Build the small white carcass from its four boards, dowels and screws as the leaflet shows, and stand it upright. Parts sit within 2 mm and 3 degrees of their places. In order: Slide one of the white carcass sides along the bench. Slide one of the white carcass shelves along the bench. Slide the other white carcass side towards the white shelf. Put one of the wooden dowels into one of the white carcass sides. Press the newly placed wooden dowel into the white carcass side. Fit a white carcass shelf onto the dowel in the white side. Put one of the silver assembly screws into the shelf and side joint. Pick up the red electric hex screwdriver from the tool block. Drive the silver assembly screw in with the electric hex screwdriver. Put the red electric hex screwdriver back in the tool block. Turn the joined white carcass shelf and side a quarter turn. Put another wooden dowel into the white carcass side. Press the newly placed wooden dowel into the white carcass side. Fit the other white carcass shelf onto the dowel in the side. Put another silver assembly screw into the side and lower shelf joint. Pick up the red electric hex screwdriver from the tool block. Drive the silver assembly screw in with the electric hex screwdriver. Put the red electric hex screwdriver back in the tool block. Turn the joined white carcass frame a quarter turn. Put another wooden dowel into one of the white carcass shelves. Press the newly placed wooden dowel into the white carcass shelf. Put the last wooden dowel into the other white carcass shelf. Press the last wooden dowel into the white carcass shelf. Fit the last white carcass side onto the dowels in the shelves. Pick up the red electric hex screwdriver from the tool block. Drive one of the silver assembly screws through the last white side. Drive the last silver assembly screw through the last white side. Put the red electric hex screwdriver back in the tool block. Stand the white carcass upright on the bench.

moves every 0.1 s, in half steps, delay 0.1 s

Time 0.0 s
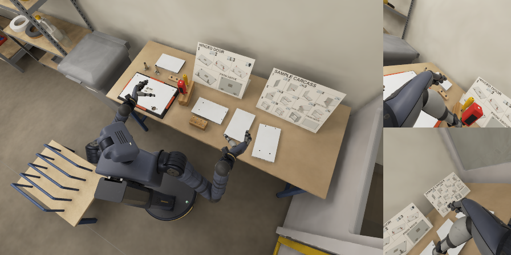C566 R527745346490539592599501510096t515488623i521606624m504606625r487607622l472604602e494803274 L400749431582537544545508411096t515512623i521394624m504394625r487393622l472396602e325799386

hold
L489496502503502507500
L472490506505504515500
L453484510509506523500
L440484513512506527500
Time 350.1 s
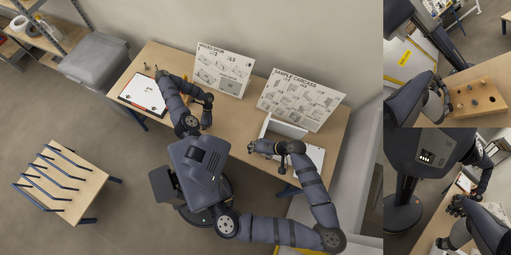C566 R552743316500600500409500543068t515505624i521588625m504588625r487588622l472590609e587694231 L482810388499600495520505598000t517464605i519446607m507456565r491460558l479460553e431714421

Lt500499500i500501500m500499500
Lt500501500i500499500m500500502r500501501l500501501
Lt500502500i500498500
Lt500504500i500497500
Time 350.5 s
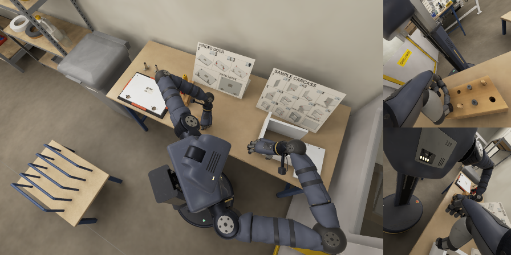C566 R552743316500600500409500543068t515505624i521588625m504588625r487588622l472590609e587694231 L482810388499600495521505598000t517464605i519445607m507456565r491460558l479461553e431714421

Lt500505502i499496500
L500502500t500504500
Lt500504501i499497500
Li500499500
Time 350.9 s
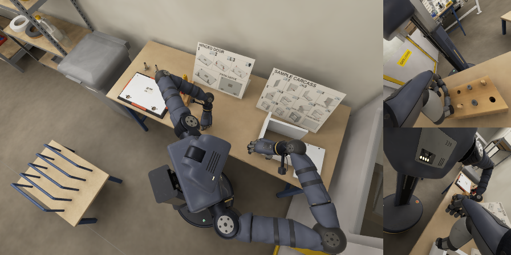C566 R552743316500600500409500543068t515505624i521588625m504588625r487588622l472590609e587694231 L482810388499600495521505598004t517468605i518442607m507456566r491461559l479461553e431714421

Lt500503501
hold
hold
L500498500
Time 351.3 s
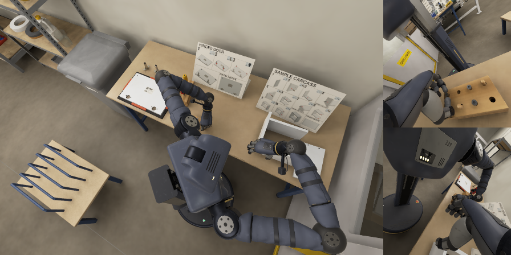C566 R552743316500600500409500543068t515505624i521588625m504588625r487588622l472590609e587694231 L482810388499600495521505598006t517469604i518441607m507456566r491461559l479461553e431714421

L500496502t500502502
L498496502i500499500
L496498499t500498501i499498501m500500504r500500502l500500502
L498502500i499497501m500500506r499499505
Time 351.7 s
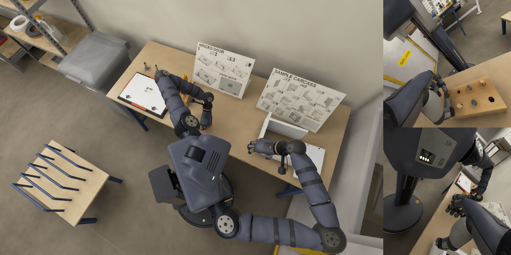C566 R552743316500600500409500543068t515505624i521588625m504588625r487588622l472590609e587694231 L482809388499600495521505598008t517471606i518440607m507456566r491461559l479461553e431714421

L500504500m500500506l500499504
L500504500i500499500m500500502r500499503l500500503
Lm500500501r500500502
Ll500500501
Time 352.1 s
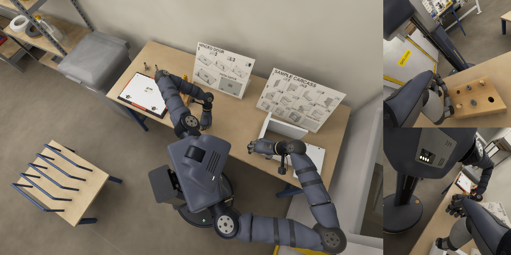C566 R552743316500600500409500543068t515505624i521588625m504588625r487588622l472590609e587694231 L482810388499600495521505598006t517468606i518438608m507456572r490460564l478461557e431714421

hold
Lt500498501i500502500m500500502r500500502l501500502
Lt500495500i500505500
Lr500500501
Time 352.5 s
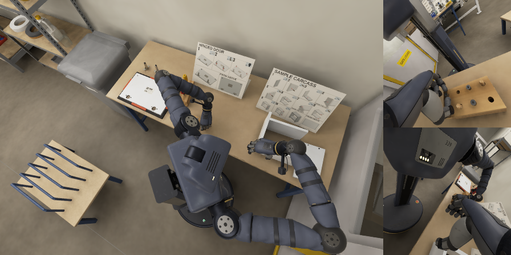C566 R552743316500600500409500543068t515505624i521588625m504588625r487588622l472590609e587694231 L482810388499600495521505598005t517467606i518439608m507457573r490460566l479461559e431714421

Li500505500
Lt500503501i500505501
Lt500502500i500501500
Lt501499498i501502498m500500498r500500498l500500498
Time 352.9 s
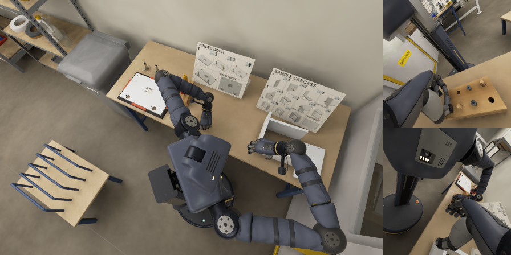C566 R552743316500600500409500543068t515505624i521588625m504588625r487588622l472590609e587694231 L482810388499600495521505598001t517466606i518444608m507457574r490460566l479461560e431714421

Lt501496498m500500497r500500497
Lt501495499i501503499m500500497r500500497l501500497
Li500503499m500500497r500500497
Lm500500497r500500497l501499497
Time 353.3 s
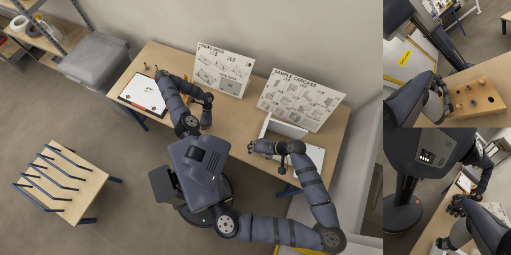C566 R552743316500600500409500543068t515505624i521588625m504588625r487588622l472590609e587694231 L482810388499600495521505598000t518464605i519444607m507457571r490460563l479461557e431714421

Li500503499m500500497r500500497
Lt500499500i500502500m500500497r500500497l500500498
Li500501500m500500497r500499498l500500498
L500500500i500502500m500499498l500499499
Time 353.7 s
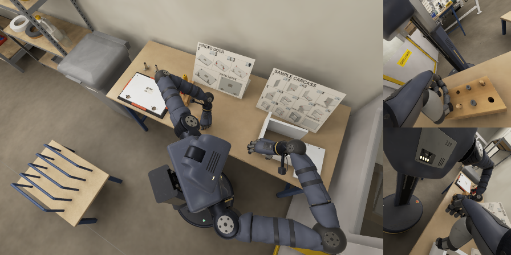C566 R552743316500600500409500543068t515505624i521588625m504588625r487588622l472590609e587694231 L482810388499600495521505598000t518463605i519445607m507456567r490460560l479460554e431714421

L500498500t500498499l500499499
L500496500r499499499
L500494500t500499500
L500490500m500500501r500499501l500500501
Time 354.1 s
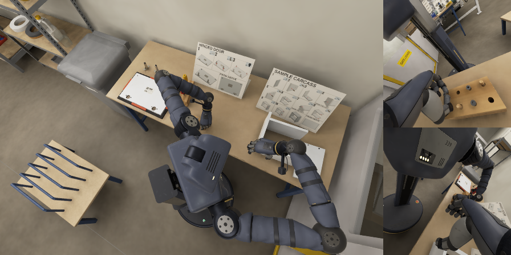C566 R552743316500600500409500543068t515505624i521588625m504588625r487588622l472590609e587694231 L482809388499600495521505598000t518463605i519445608m507456566r490459559l479459553e431714421

L500488500m500501502
L500486498t500498499r500500501
L500484498
L500482500
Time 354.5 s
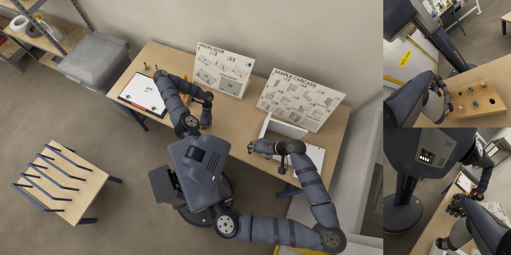C566 R552743316500600500409500543068t515505624i521588625m504588625r487588622l472590609e587694231 L482806388499600495520505598000t518463606i519445608m507457567r490458560l478459554e430713420

L500482500e487500495
L500488500
hold
hold
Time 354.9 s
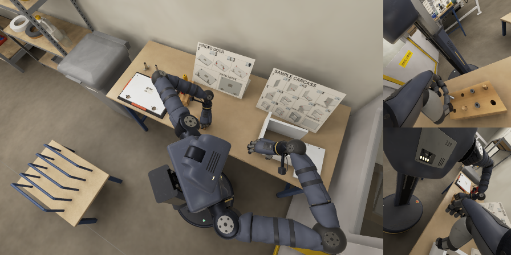C566 R552743316500600500409500543068t515505624i521588625m504588625r487588622l472590609e587694231 L482803388499600495521505598000t518463606i519445608m507457567r490459560l478459554e427713419

L500500500
hold
hold
L500492500
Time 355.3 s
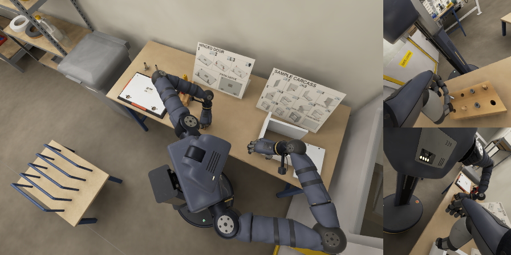C566 R552743316500600500409500543068t515505624i521588625m504588625r487588622l472590609e587694231 L482804388499600495521505598000t518463606i519445608m507457567r490459560l478459554e427713419

L500486500
L500484500
L500482500
L500482500
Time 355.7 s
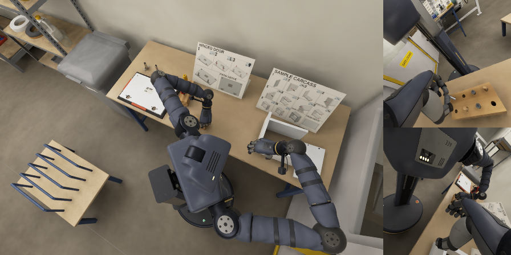C566 R552743316500600500409500543068t515505624i521588625m504588625r487588622l472590609e587694231 L482801388499600495521505598000t518463606i519445608m507457567r490459560l478459554e426712418

L500482500
hold
hold
L500500500
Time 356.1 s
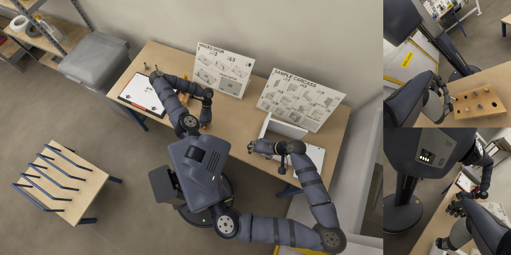C566 R552743316500600500409500543068t515505624i521588625m504588625r487588622l472590609e587694231 L482798388499600495521505598000t518463606i519445608m507457567r490459560l478459554e425711417

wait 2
L500488498
L500478498500500498500
L508478493501504494500
L518482485501510488500
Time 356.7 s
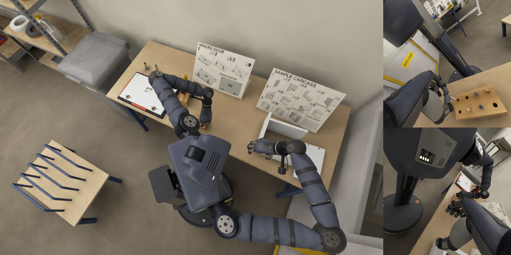C566 R552743316500600500409500543068t515505624i521588625m504588625r487588622l472590609e587694231 L482795388499600495520505598000t518463606i519445608m507457567r490459560l478459554e423710417

L538484476500514482500
L559486466501518478500
L575492459502522474500
L582496454504522472500
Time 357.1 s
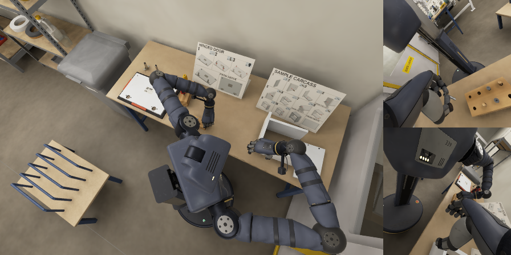C566 R552743316500600500409500543068t515505624i521588625m504588625r487588622l472590609e587694231 L490792383512599496531501595000t518463606i519445608m507457567r490459560l478459554e426712418

L578498454504522472500
L573500457504524470500i501503499
L566504461507522469500t500497499m500499499
L559504464507522469500m500499498r500499499l500500499e550516513
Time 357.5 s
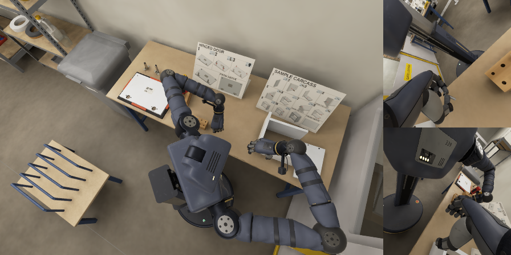C566 R552743316500600500409500543068t515505624i521588625m504588625r487588622l472590609e587694231 L508791373531595495546489588000t518463606i519445608m507457567r490459560l478459554e439718424

L554504467504522470500t500496499i500504498r500499498e547512510
L550504470504522470500m500500498r500499497l500499498e539514507
L545506473506522471500m500500498e536512506
L540506474507522469500t501497499i501503498
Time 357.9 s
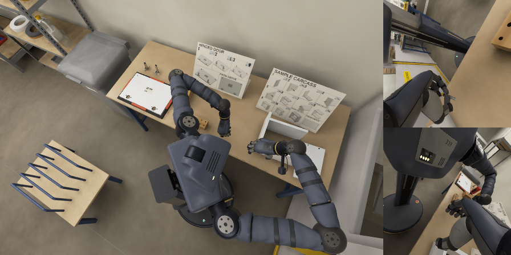C566 R552744316500600500409500542068t515505624i521588625m504588625r487588622l472590609e587694231 L522792366551586492556474578000t517463606i519446608m507456565r490458558l478459553e450722426

L538506476507522469500t501499499i501502499m500500501r500500501l501500501
L535506479504522470500t501498499l501501501
L533506481504520470500i500502499m500500503r500501502l501501502
L531506482506520471500t500498499r500501502
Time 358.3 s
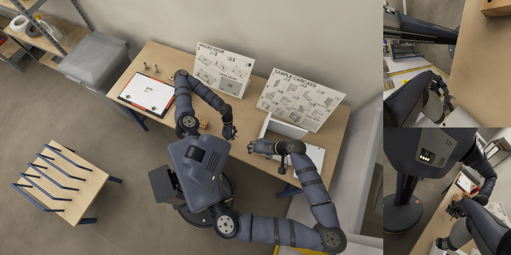C566 R552743316500600500409500543068t515505624i521588625m504588625r487588622l472590609e587694231 L531793360568572486561456567000t518463606i519446608m507456565r490458558l479459552e456724427

L526506483507522469500
L526506485507522469500
L523506487504520470500
L523504489504520470500
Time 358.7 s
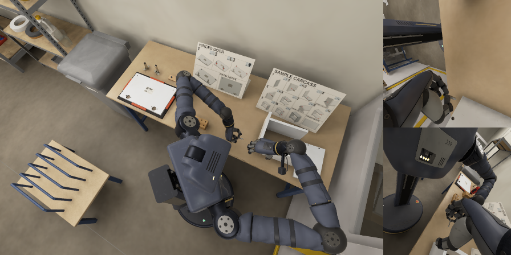C566 R552743316500600500409500543068t515505624i521588625m504588625r487588622l472590609e587694231 L538794356580556477558439554000t518463606i519446608m507456567r490458560l479459554e459727427

L519506488507520469500
L519506490507520469500
L516506491507520469500
L516506493507520469500
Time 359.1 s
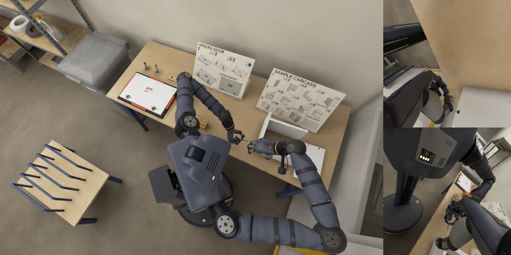C566 R552743316500600500409500543068t515505624i521588625m504588625r487588622l472590609e587694231 L543794353586538466550424543000t518463606i519446608m507456567r490458560l479459554e459729427

L513506495504520470500
L513506495504520470500
L516504493506516475500
L520504492504512480500
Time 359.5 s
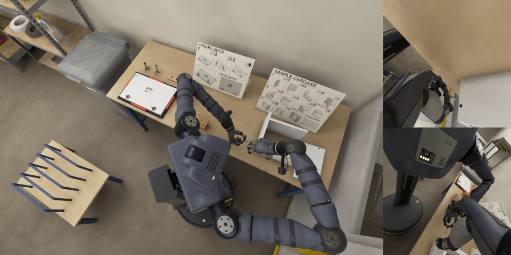C566 R552743316500600500409500543068t515505624i521588625m504588625r487588622l472590609e587694231 L547795352587519454536413532000t518463606i519446608m507456567r490458560l479459554e459731426

L525502489503508488500
L527500488e531506501
L518500492
L507500497
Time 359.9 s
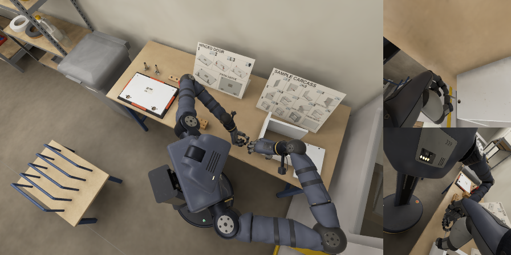C566 R552743316500600500409500543068t515505624i521588625m504588625r487588622l472590609e587694231 L552795349585512449529409528000t518463606i519446608m507456567r490458560l479459554e464733426

hold
hold
hold
L505500497495506493500
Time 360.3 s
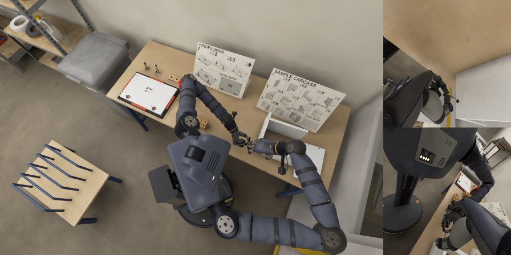C566 R552743316500600500409500543068t515505624i521588625m504588625r487588622l472590609e587694231 L553795349585512449530409528000t518463606i519446608m507456567r490458560l479459554e465733426

L509500496492510488500
L506500499495508493500
L502500500498502498500
hold
